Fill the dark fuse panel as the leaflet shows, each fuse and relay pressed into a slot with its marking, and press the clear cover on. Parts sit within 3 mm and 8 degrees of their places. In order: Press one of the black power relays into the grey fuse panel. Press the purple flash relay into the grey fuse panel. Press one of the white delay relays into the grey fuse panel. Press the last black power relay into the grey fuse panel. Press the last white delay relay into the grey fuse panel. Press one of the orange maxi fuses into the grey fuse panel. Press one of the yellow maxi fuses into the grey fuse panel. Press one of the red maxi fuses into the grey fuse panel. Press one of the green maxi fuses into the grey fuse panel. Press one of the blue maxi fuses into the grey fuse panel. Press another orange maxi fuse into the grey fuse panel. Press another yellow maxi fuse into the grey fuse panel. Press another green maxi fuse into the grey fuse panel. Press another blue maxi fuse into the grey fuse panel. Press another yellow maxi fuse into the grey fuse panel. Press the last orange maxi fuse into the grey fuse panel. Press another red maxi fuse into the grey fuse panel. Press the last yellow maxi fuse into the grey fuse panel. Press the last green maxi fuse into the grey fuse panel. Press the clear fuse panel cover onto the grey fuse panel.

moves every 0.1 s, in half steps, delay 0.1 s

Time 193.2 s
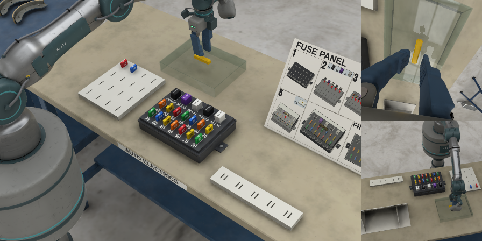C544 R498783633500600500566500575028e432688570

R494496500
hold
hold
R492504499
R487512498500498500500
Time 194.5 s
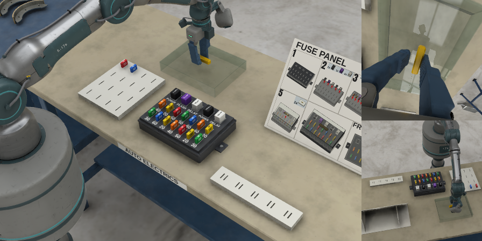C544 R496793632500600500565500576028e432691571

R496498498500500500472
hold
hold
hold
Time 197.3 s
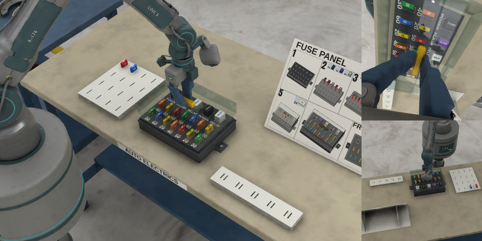C544 R481777557500600501565499576015e425640531

hold
hold
R497494500
hold
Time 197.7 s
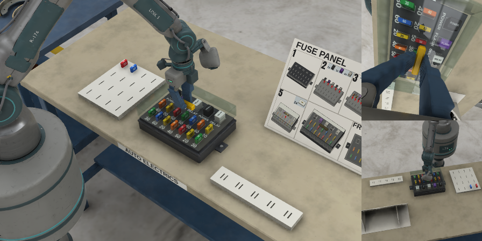C544 R481778557501600501565499576015e426640531

R497500503
R494502502
R494506502
R496508501
R496512498
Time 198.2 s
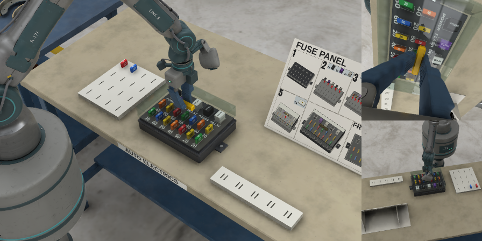C544 R481779557501600501565499576015e426641532

R497512500
R496514498
R497514500502502499500
R497514500
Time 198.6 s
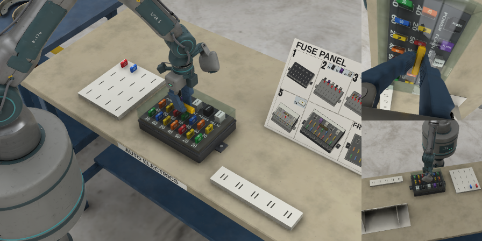C544 R481782557501600501565499576015e428643533

R497520500
hold
hold
R497510500
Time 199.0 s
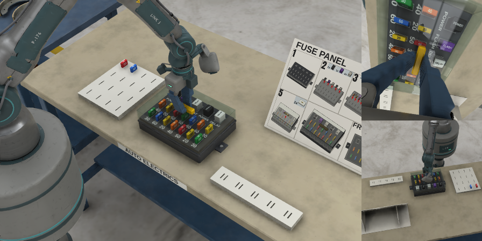C544 R481783557501600501565499576015e428643533

R497502500
R497496500
R497492500
R497490500
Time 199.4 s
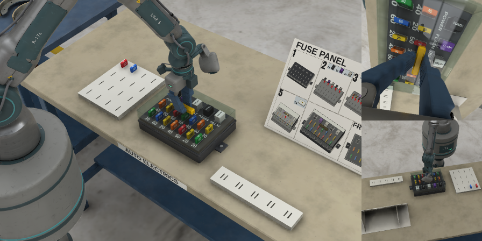C544 R481783557501600501565499576015e428643533

hold
hold
R497494500501500502514
R497494500501500502511
R498490501
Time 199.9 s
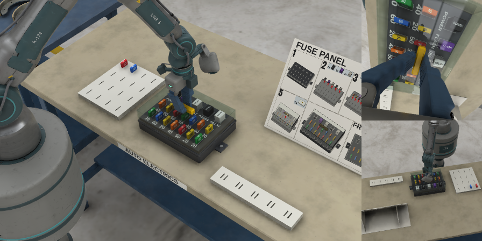C544 R481783557501600501565498576015e428643533

R498482501
R500472500
R499460498500500500540
R496440498500500500540
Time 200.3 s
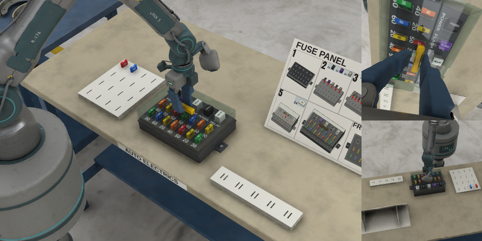C544 R481779558500600502565498576026e425640531

R490424495500500500540
R478412490500500500540
R464410483500500500524
R455420479
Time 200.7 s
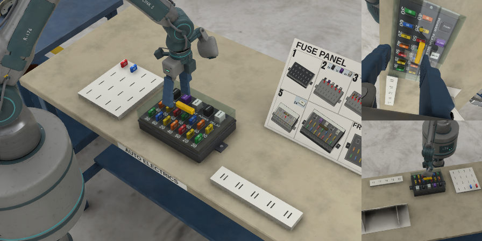C544 R478763556501600502565498576078e415630527

R453434477
R462454481499500501500
R475470487
R486486493
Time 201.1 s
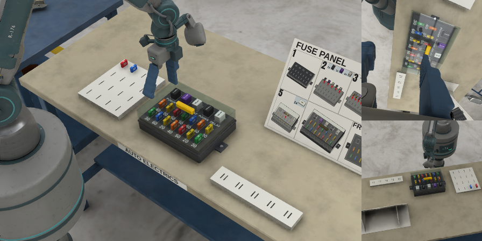C544 R470751552501600502565498576090e405623522

hold
hold
hold
hold
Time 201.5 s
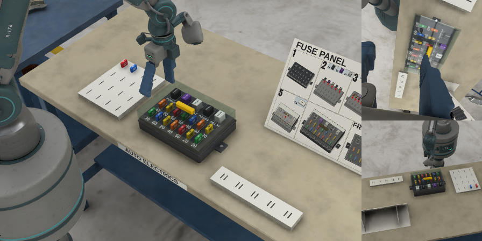C544 R470750552500600501565499576090e404623522

hold
hold
hold
hold
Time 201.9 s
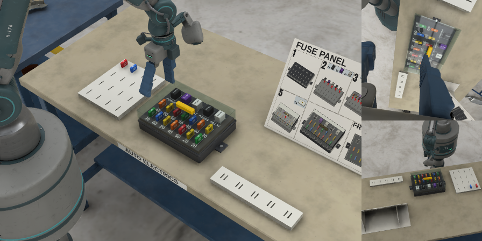C544 R470750552500600501565499576090e404623522

hold
hold
hold
hold
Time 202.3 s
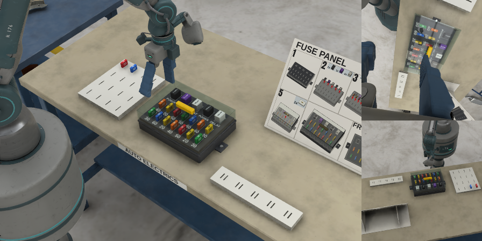C544 R470750552500600501565499576090e404623522

done
